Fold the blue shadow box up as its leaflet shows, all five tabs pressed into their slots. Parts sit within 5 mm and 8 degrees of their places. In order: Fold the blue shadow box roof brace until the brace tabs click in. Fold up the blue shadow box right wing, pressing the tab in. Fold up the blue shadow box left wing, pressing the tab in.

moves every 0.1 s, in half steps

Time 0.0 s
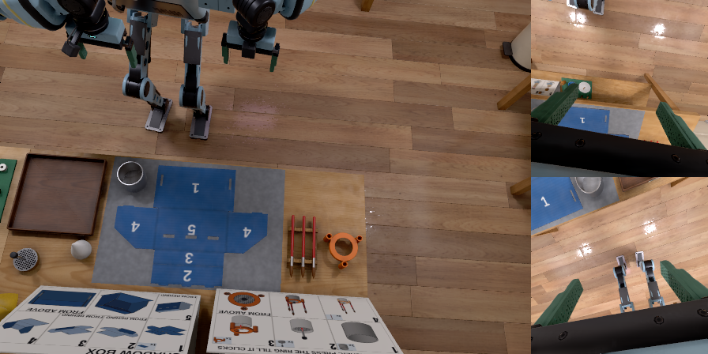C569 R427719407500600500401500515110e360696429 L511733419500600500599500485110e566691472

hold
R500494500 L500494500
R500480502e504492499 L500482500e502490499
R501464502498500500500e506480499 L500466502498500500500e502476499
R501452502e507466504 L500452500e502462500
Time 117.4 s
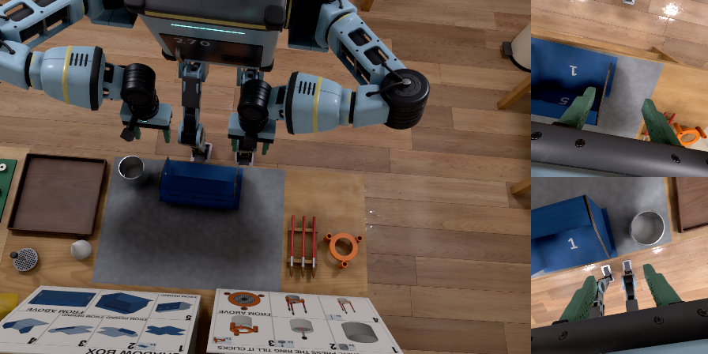C569 R451755373499599490400500509066e376684385 L513754367499600491600500491066e589683368

hold
hold
hold
hold
hold
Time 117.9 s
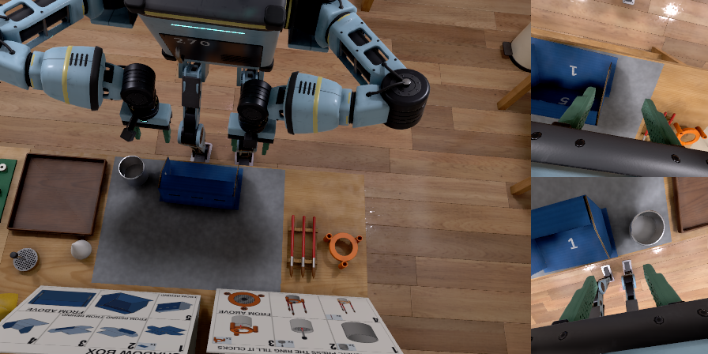C569 R451755373499599490400500509066e376684385 L513754367499600491600500491066e589683368

done
